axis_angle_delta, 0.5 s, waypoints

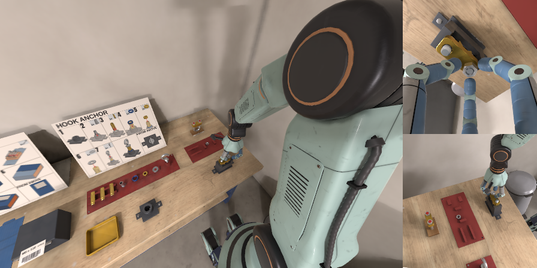R 320 -97 98, 0 0 -100, 32 -95 0, 28, tips 0 -22 146, 19 11 146, -19 11 146. Base. Camera 46 178 675, 60 -27 -75, -41 -91 0

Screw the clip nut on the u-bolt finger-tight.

position: 0.0 0.0 0.0; rotation: -0.01 0.00 1.00 63.2; gripper: 2.8; thumb: 0.0 0.1 0.0; index: 0.0 0.0 0.0; middle: 0.0 0.0 0.0
base: 0.0 0.0 0.0
